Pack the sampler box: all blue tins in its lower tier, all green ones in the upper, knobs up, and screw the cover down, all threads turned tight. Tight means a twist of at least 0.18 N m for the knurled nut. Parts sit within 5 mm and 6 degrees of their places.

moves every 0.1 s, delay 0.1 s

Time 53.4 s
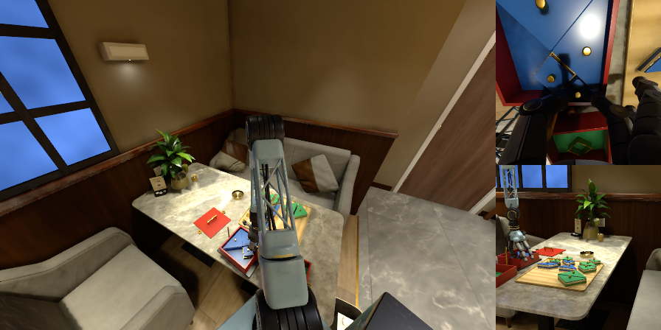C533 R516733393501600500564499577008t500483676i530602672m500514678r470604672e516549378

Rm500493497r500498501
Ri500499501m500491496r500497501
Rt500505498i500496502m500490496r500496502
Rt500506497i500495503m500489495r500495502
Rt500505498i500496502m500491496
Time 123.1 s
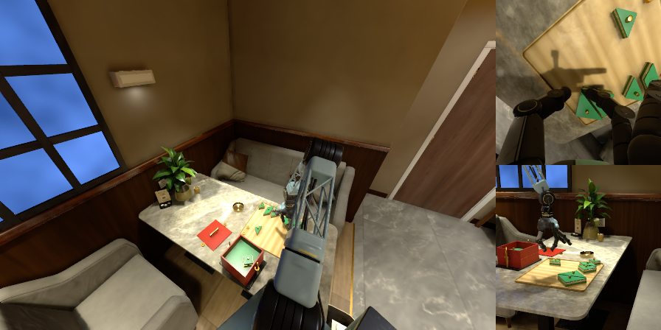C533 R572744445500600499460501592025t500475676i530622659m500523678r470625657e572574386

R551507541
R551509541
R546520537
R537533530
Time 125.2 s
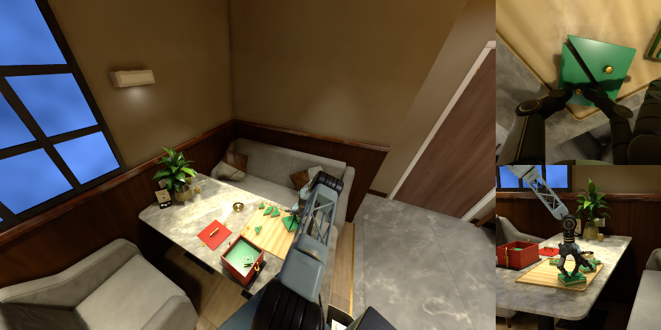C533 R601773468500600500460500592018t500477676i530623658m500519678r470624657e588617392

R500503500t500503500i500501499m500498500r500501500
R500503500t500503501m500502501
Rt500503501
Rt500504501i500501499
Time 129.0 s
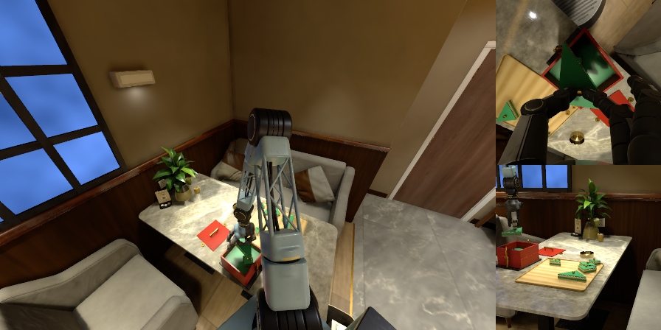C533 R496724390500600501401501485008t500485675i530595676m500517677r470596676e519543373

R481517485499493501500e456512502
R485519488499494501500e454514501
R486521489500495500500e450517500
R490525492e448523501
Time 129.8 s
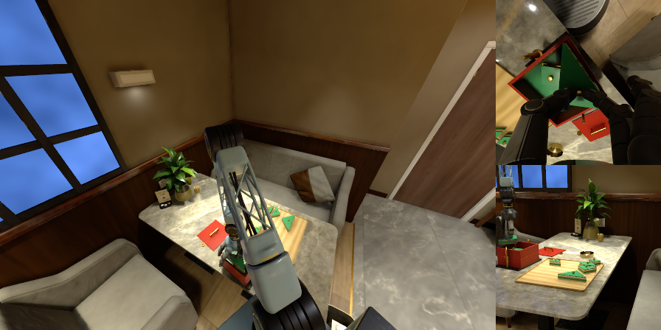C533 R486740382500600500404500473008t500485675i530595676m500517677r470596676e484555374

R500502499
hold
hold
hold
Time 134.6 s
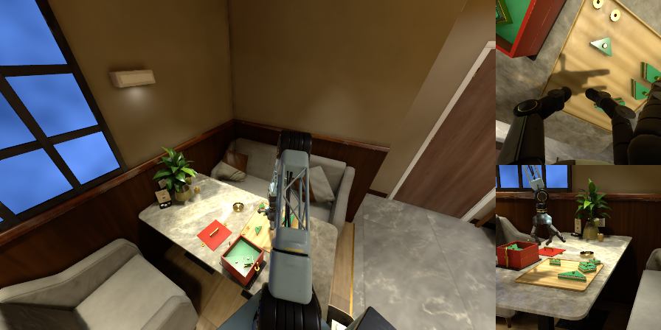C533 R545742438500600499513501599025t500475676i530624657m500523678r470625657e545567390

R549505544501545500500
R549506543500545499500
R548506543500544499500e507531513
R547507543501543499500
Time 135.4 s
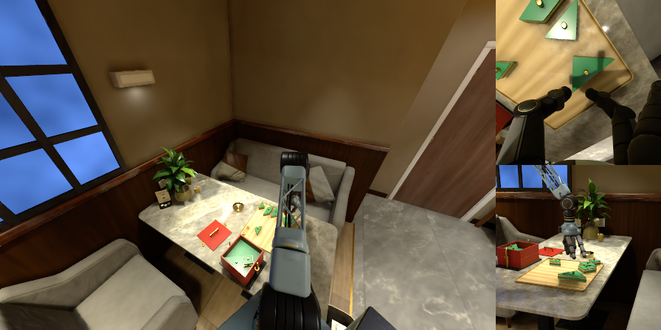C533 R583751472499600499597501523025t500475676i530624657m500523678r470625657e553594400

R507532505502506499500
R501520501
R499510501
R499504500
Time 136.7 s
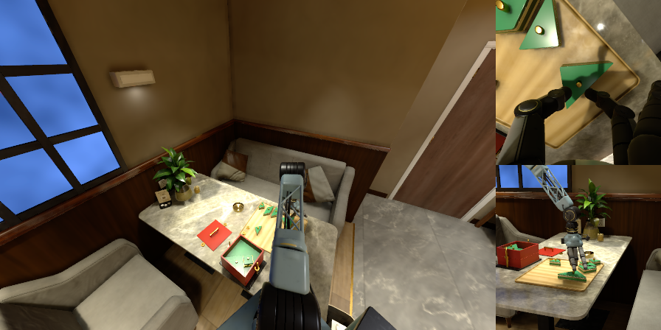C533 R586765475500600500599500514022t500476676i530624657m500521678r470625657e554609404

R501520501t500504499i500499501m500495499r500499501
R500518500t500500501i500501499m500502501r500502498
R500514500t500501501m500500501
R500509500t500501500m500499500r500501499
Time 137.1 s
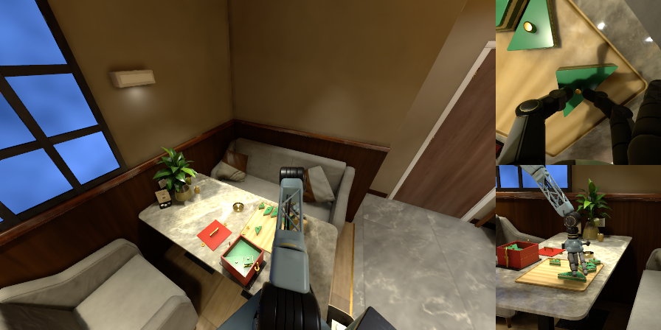C533 R586773475500600500599500514017t500478676i530622659m500518678r470623658e555616405

R499506500t500504499i500499500m500493498r500497503
R499503500t500503500i500502498m500497500r500501500
Rt500504500m500497500
R500503499t500504501m500502501
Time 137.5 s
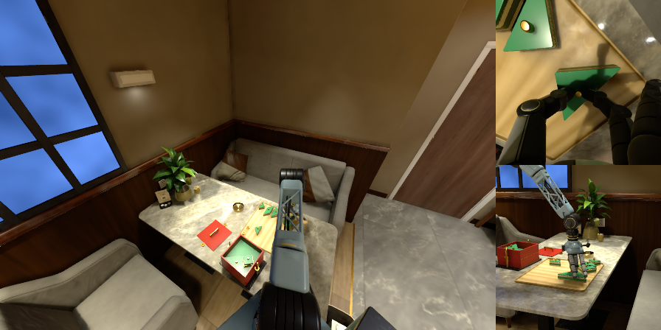C533 R586774476500600500599500514012t500481676i530620661m500516678r470624657e555619405

Rt500504500
Rt500505500
Rt500502500
R501503499t500503499i500502498m500493498r500499501
R501502499t500506497i500499501m500487495r500495504
Rt500509496i500495504m500484493r500492507
R501501499i500492506m500486494r500493506
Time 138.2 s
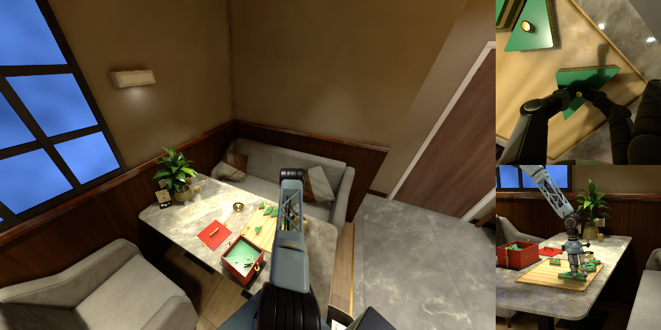C533 R586774476500600500599500514009t500484675i530620661m500516678r470622659e555618405

R501500499i500492506m500486495r500492506
R501498499i500492506r500492506
R500495499t500507498i500492505m500488496r500492506
R499489500500500500500t500504499m500493498r500492505
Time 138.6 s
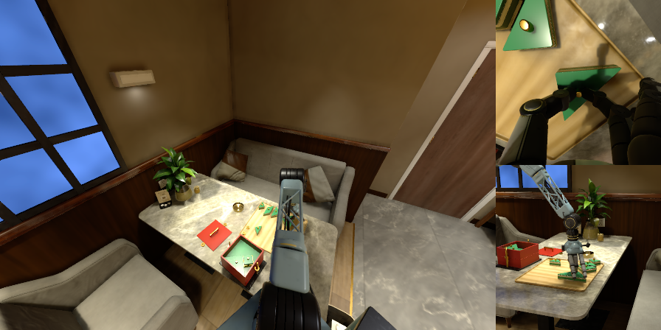C533 R587774475500600500599500514008t500484675i530611668m500515678r470613667e555618405

R499478500t500503499i500499501m500494498r500496503
R497466499500498500500i500498501r500500499
R488453494500491500500t500504498i500499500r500500499
R477448489500483500500t500506498i500502499m500492497r500501499
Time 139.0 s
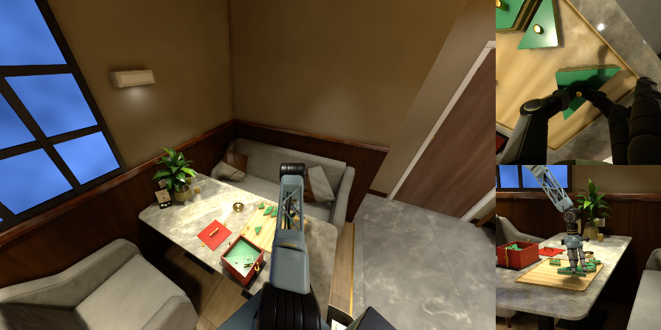C533 R586764475500600500599500517009t500484676i530606672m500516678r470608670e554610404

R463456479499471500500i500506496m500490496r500503498
R453470469499461500500t500507497m500489495
R447479463499456500500t500508497m500487495
R446482461499455500500t500509496i500503498m500486494r500503498e492460485
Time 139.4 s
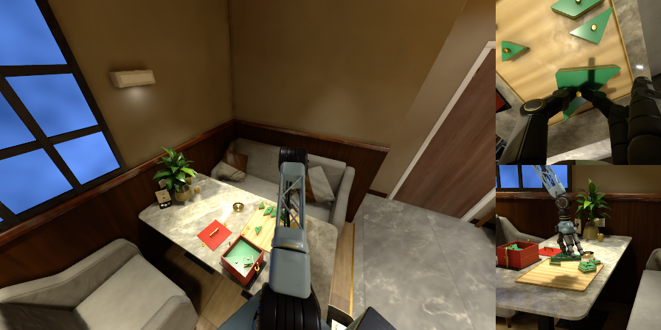C533 R570748465500600501582499558008t500484676i530605672m500515678r470605672e550588399

R446482460499454500500
R446482460499454500500
R444482461498454500500
R443484461498454500500
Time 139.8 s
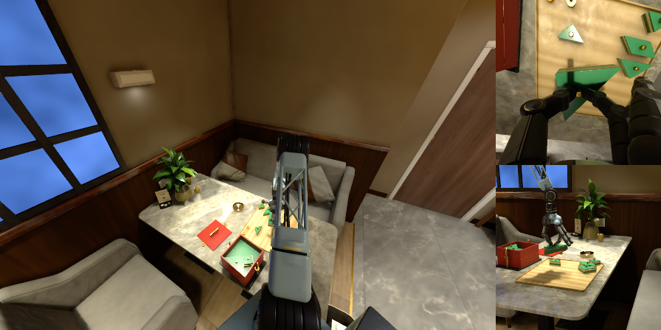C533 R550741451501600501536499593008t500484675i530605672m500515678r470605672e545571392

R444485461499454500500
R445485460499454501500
R444484460499454500500
R443484461499454500500
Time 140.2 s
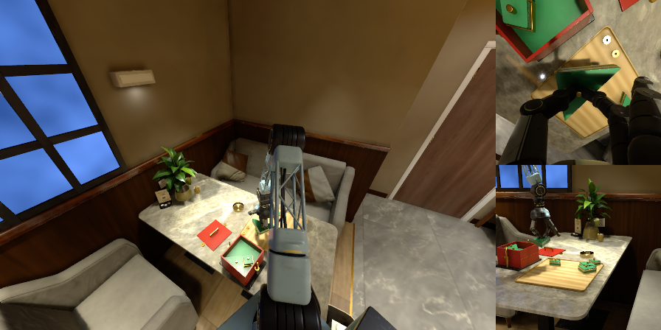C533 R524734432500600501463499593008t500484675i530605672m500515678r470605672e537560387

R442485461499454500500
R444486461499454500500
R444488461499454500500e476487489
R445492463499456500500
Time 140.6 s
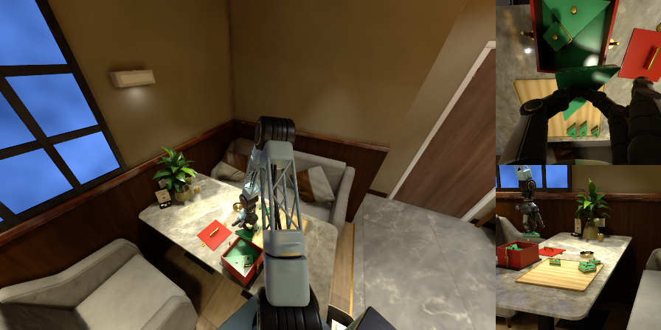C533 R501728415500600501413500549008t500484675i530605672m500515678r470605672e525551381

R454507469499464500500
R466521477499473500500
R480531487499484500500
R492531494500492500500
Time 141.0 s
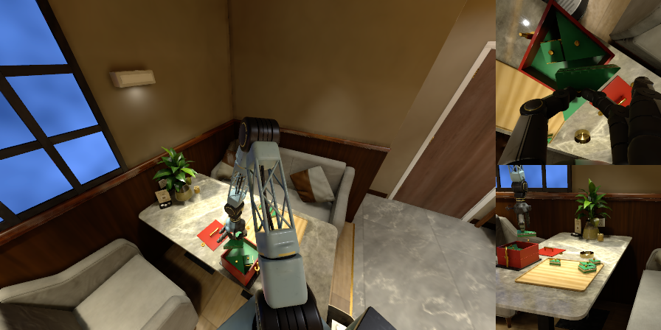C533 R484732403500600500400500503008t500484675i530605672m500515678r470606672e512551380

R498522499
R500510501
R501503501
R501501501
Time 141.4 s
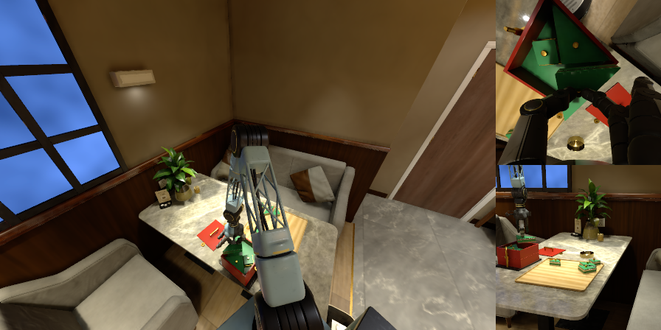C533 R483740403500600500400500499008t500484675i530605672m500515678r470605672e504559384

hold
R500500500
hold
hold
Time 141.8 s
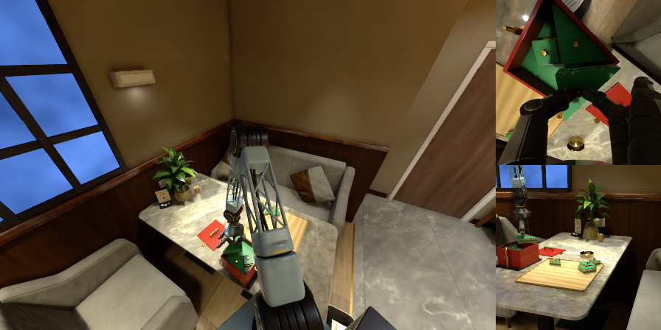C533 R483741403500600500400500499008t500484675i530605672m500515678r470605672e504559384

R501503499
R501506499500501501500
R501510499
R501512500
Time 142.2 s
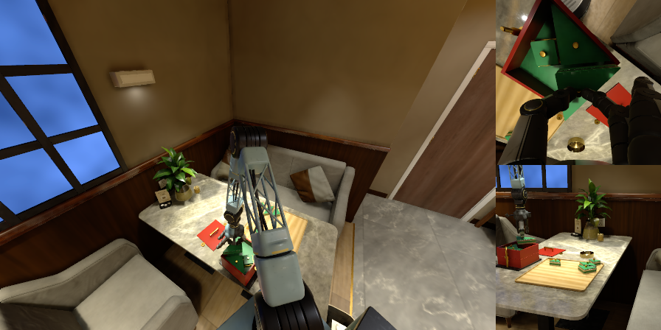C533 R483742402500600500400500500008t500484675i530605672m500515678r470605672e503560385

R499513501
R498513502
R499515502
R499516501
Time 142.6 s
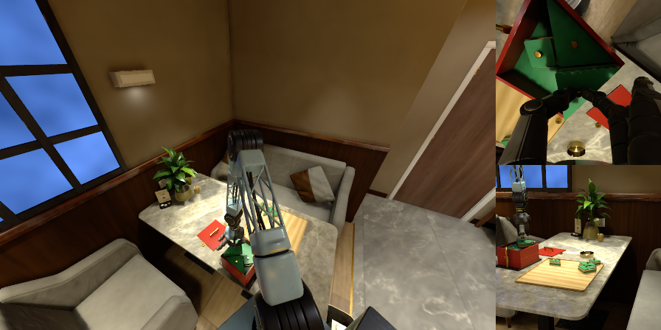C533 R483748403499600500400499500008t500484675i530605672m500515678r470606672e500565387

R499516501
R500515500
R500511499
R499508498
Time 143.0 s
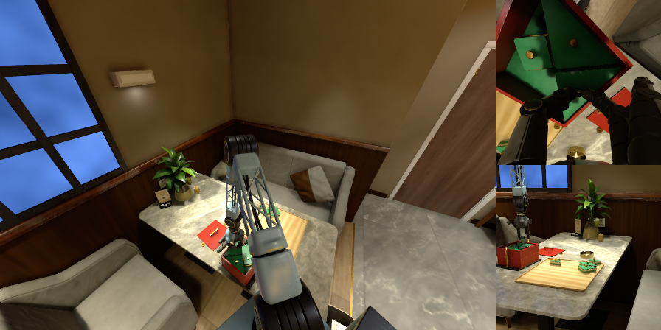C533 R483754403499600500400499500008t500484675i530605672m500515678r470606672e496571389

R498505499500500500500
R499503499
hold
hold
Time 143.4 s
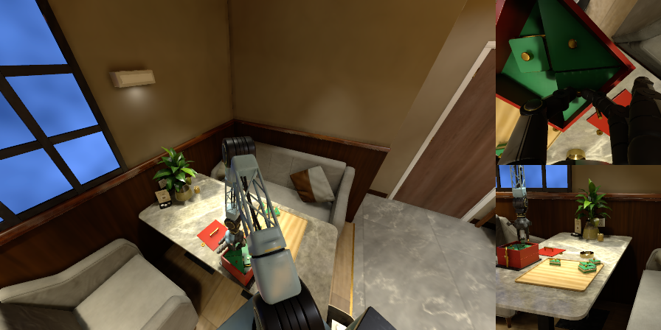C533 R482757403499600500400499500008t500484675i530605672m500515678r470606672e494573390

R500501500t500504499i500501499m500493498r500501499
Rt500500501i500501500m500500501r500501500
Rt500499500i500501500m500501500r500501500
R500501500
R500501500t500499499m500501499
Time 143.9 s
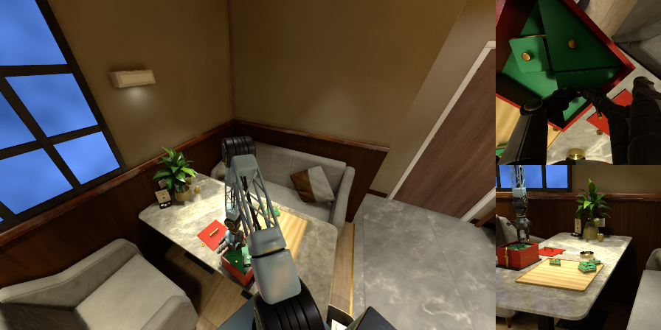C533 R482756403499600500400499500009t500484676i530605672m500516678r470605672e494573390

R500500500t500498500m500502500
R500498500t500497500m500503500
R500493500m500504500
R501483501
R503473504500498500500t500498500i500508495r500508495
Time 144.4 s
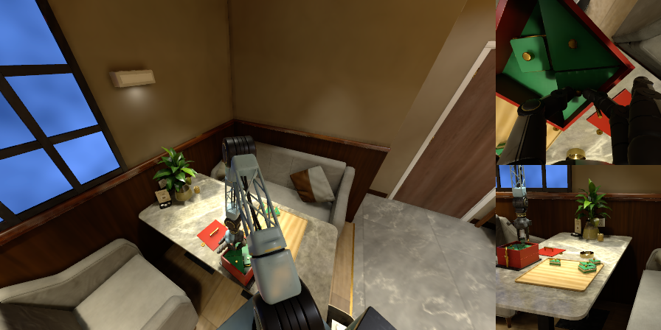C533 R482755403500600500400500500015t500481675i530605673m500519678r470605672e495572389

R510465513500492500500t500495500m500503500e538472493
R518463523500487499500i500513490r500513490e547473493
R525474532500481500500i500509493r500509493e551486499
R529489537499477500500i500514488r500514488e555502507
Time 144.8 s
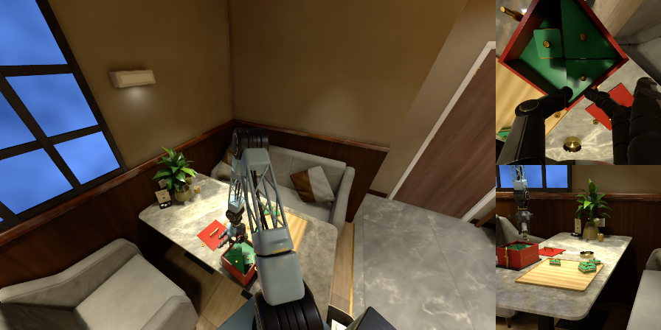C533 R486742408500600501401500490022t500477676i530610669m500522678r470610669e507561386

R532499542499475500500i500513489r500513489
R533503545500474500500
R535505546500473500500
R537508548500472500500i500505496r500505496
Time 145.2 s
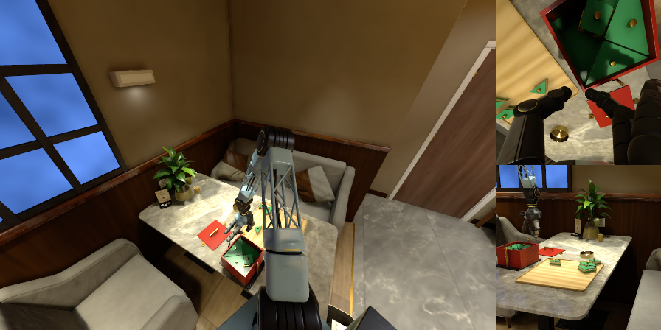C533 R498740424500600500410500456024t500475676i530619662m500523678r470619662e531565390

R538509549500471501500i500505496r500505496
R538510547501471501500
R535509541501474500500
R526509532501480500500
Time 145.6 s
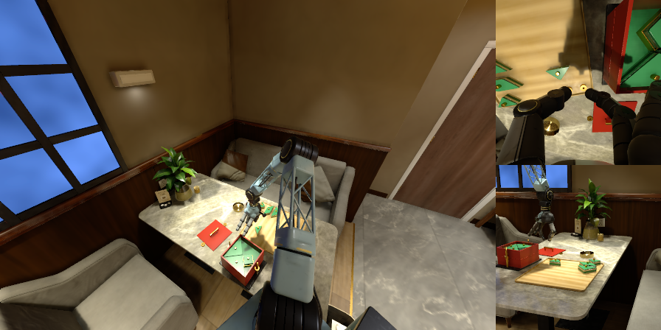C533 R514743444500600499436499423024t500475676i530623658m500523678r470624658e555578394

R517514523501486500500
R509528513501492500500
R502538505
R499538501e495529511
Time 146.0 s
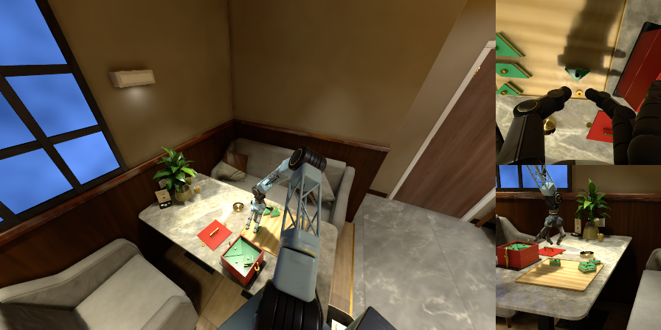C533 R522750455500600499455499411024t500475676i530623658m500523678r470623658e563590397

R500530500
R501519499
R500510499501500500500
R499503500
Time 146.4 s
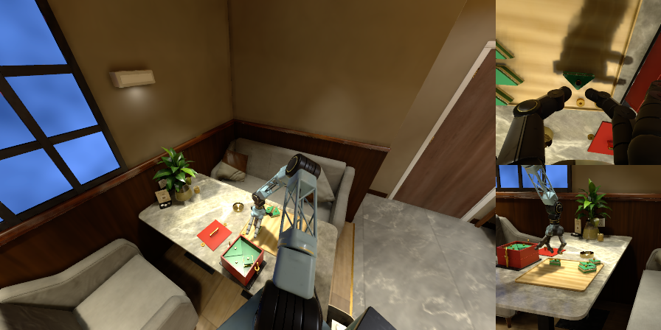C533 R522763455500600499455499411024t500475676i530623658m500523678r470623658e562601400

R499501500
hold
hold
R500500499
hold
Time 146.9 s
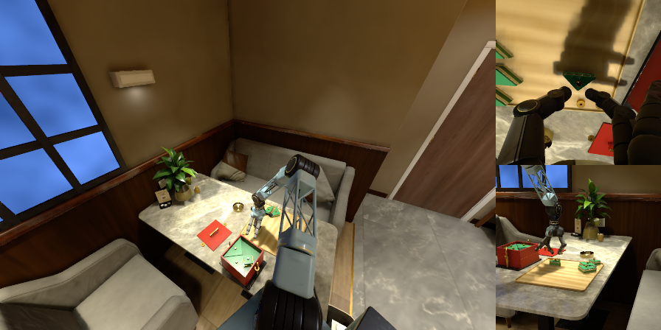C533 R522764455500600500455500411024t500475676i530623658m500523678r470623658e562601400

R500502500t500502500m500499500
R500507499t500501500i500501499m500498500r500501499
R500513498t500499500m500501500
R500518498t500499500m500501500
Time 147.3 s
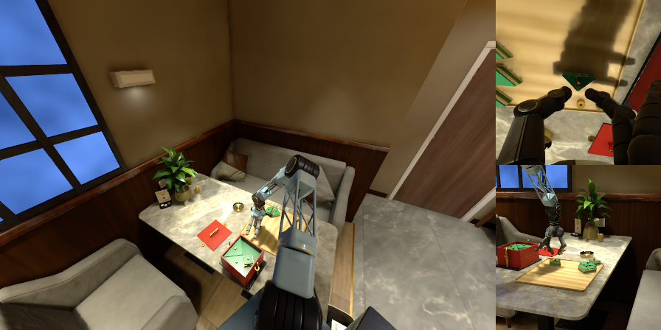C533 R522765455500600500455500411022t500476675i530623658m500522678r470623658e562602400

R500520499t500503499i500501499m500495499r500501499
R500517500t500508498i500497502m500489497r500497502
R500513500t500501501i500502498m500500501r500502498
R500508500t500498501m500503501
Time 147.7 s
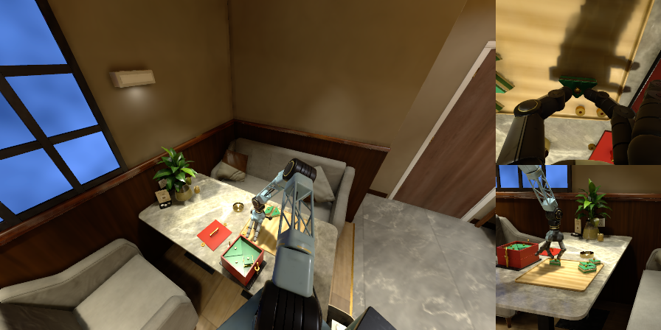C533 R522773454500600500455500411017t500478675i530621660m500518677r470621660e560608402

R500505500t500501500i500505495m500499500r500505495
R500504500t500504499i500501499m500490497r500501499
R500504500t500507498i500496503m500485495r500496503
R500504499i500494505r500494505
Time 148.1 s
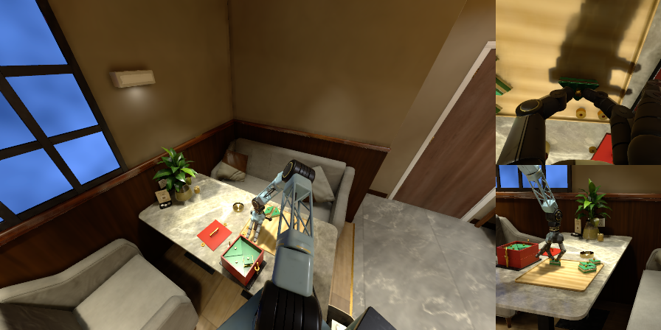C532 R522774455500600501455500411012t500481674i530619662m500516677r470619662e559609403

Rt500506498i500494505r500494505
Ri500496503r500496503
R500503499t500505499i500496502m500489496r500496502
R500502499i500497502r500497502
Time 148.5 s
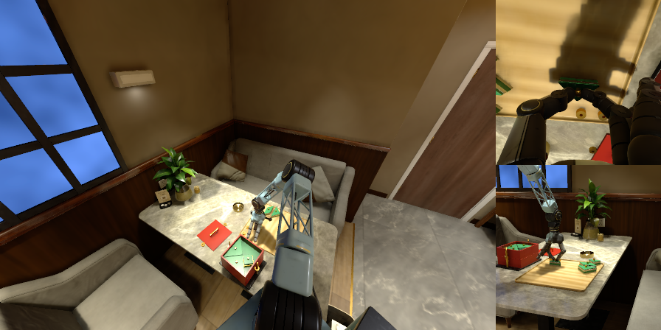C533 R522775455500600501455501411009t500483674i530611668m500515676r470611668e559609403

hold
R501501499i500495503r500495503
Ri500496502r500496502
R501500499
R501498499t500506498i500497502r500497502
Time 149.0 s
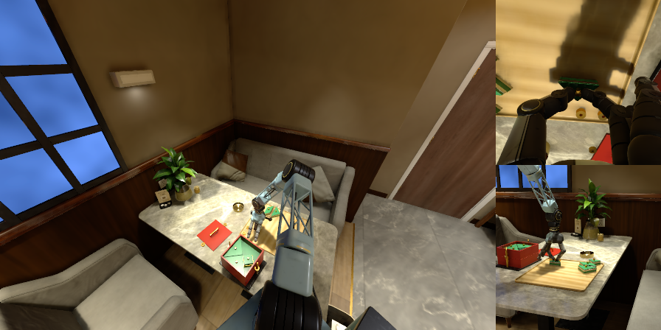C533 R522774455500600501455500411009t500482674i530605672m500514676r470605672e560609402

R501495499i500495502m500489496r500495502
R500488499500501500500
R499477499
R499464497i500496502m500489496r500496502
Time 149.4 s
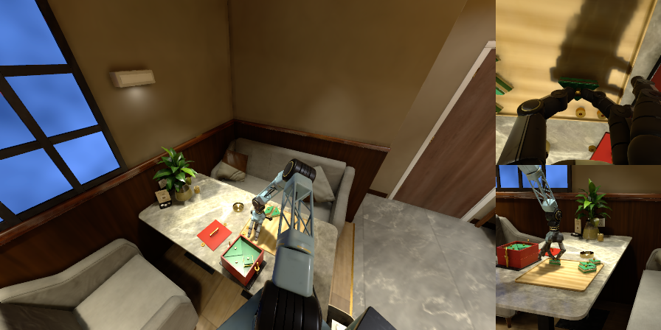C533 R523772454500600500455500411009t500482674i530600674m500514676r470600674e560607402

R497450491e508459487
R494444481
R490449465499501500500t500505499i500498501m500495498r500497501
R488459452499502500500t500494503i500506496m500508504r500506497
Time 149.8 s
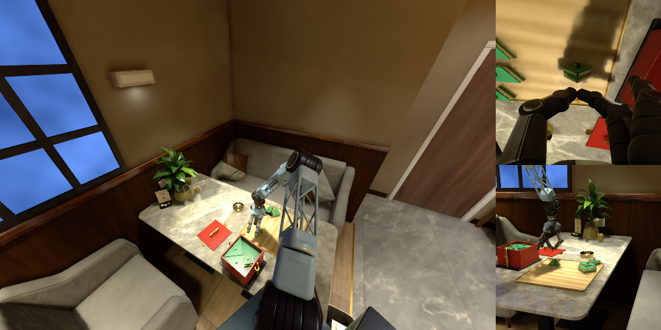C533 R521754451500600501454501411000t500486673i530596676m500506674r470596676e561590397

R487466445499503500500t500497503i500529481m500505504r500529481
R486470441499503500500t500500502m500502503r500529481
R484475438499503500500t500503501
R484481437499503500500t500504500m500496500
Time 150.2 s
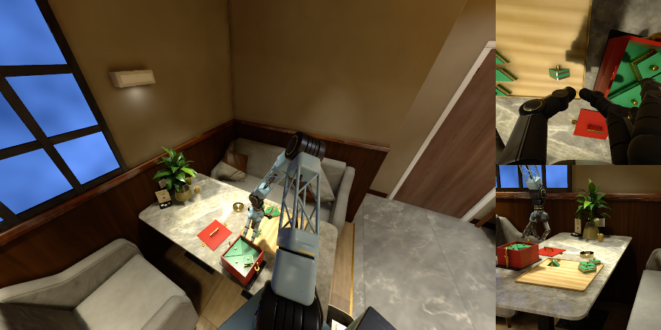C533 R517739429500600501451501413004t500483676i530619662m500511678r470618663e555568389

R484487437499503500500t500505500m500496500
R485490439499502500500t500505500e465474486
R486492445498502500500t500501499m500498499e477482489
R488493452498502500500t500505498i500498501m500492497r500498501e485487491
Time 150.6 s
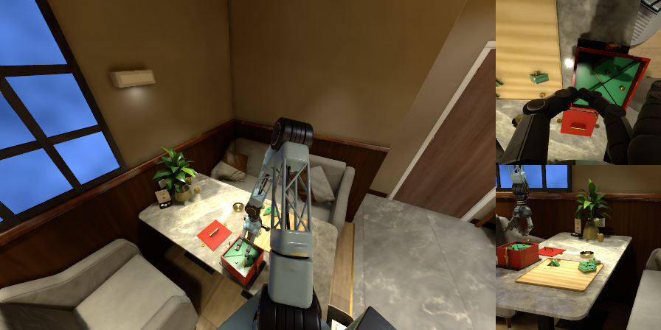C533 R511732404500600502447501415000t500488676i530624657m500508678r470624657e538552381

R489495457499502500500t500509496i500494505m500486494r500494505e490492494
R490501462t500510496i500493506m500485493r500493506e499500500
R492507468499502500500i500492506r500492506e512510507
R495510471i500492506r500492506e523517511
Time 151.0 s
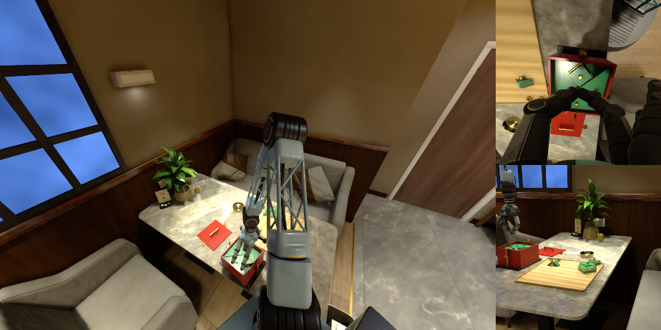C533 R506730386500600501445501416000t500489676i530620661m500507678r470620661e533548379

R495511474i500492506r500492506e524521513
R495518480500501500500i500492505r500492505
R495524487i500492505r500492505
R497520494i500492505r500492505
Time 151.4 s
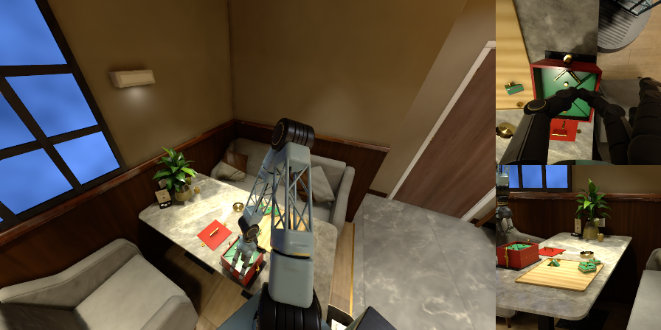C532 R504735376500600500444501417000t500489676i530610668m500507678r470610668e542557385

R499511498i500492504r500492505
R500504499r500492504
Ri500496502r500495502
Ri500495502r500497501
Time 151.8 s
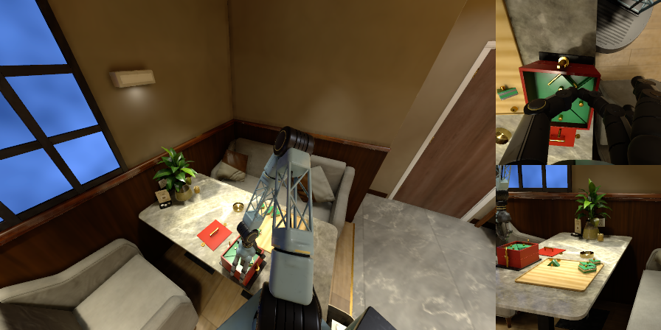C532 R503741374500600500443500418000t500489676i530600674m500507678r470600674e545565389

Rr500496501
hold
Rr500498501
R500499500r500501500
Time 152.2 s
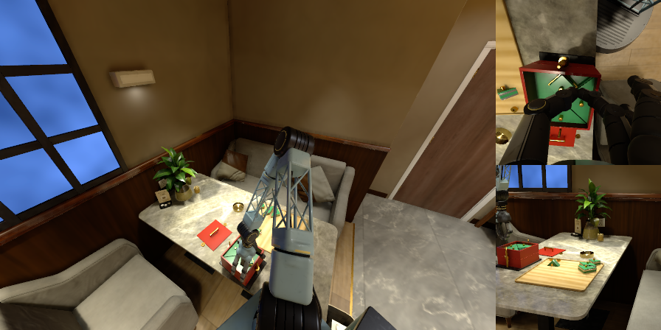C533 R503741374500600500443500418000t500489676i530596676m500507678r470595676e545565389

R500494501t500503498i500509496m500494497r500509496
R501487505t500493500i500517491m500507500r500520489
R502479514500498500500t500487500i500522487m500515500
R502475522500497500500t500487501i500516489m500515501r500516489
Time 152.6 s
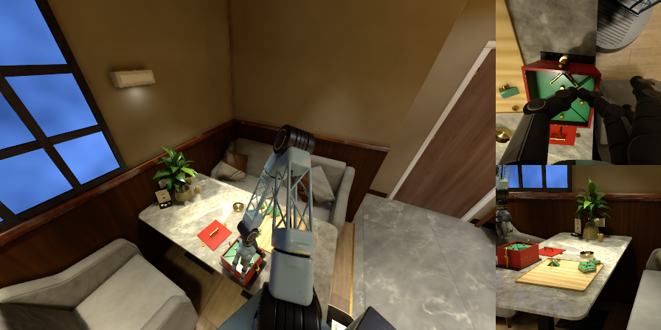C533 R503739374500600500443500418000t500488675i530603672m500508677r470603672e543561387

R501476528500497500500i500513490r500513490e471466477
R501480530500497500500i500509493r500510492e496480484
R504483530500497500500t500498500e521492490
R506484531500497500500m500501500r500502498e534498493
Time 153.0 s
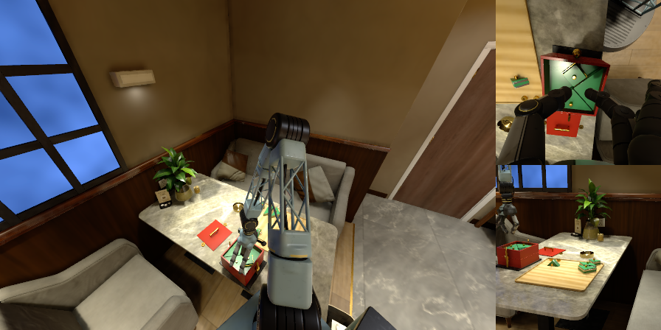C532 R504729385500600501447500415023t500476676i530623659m500522678r470623659e536548379

R506482539500496500500
R505479548500495500500
R507477555500494500500r500502498
R507476557500494500500r500503497e531507497
